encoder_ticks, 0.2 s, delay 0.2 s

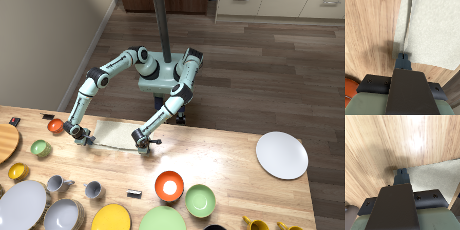R joints 11 55 -25 57 6 58 63, 495 -413 19, 0 1 -100, -100 0 0, 2. L joints -7 69 30 62 -54 67 -42, 498 -39 20, 0 0 -100, -100 0 0, 2. Torso joints 329. Camera 842 243 1143, -47 -13 -87, -16 99 -6
2175,2671,1760,2700,2111,2704,2760,2,1967,2837,2384,2751,1432,2805,1567,2,329

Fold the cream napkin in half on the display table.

2174,2669,1760,2703,2111,2701,2760,0,1966,2838,2384,2750,1432,2805,1566,0,329
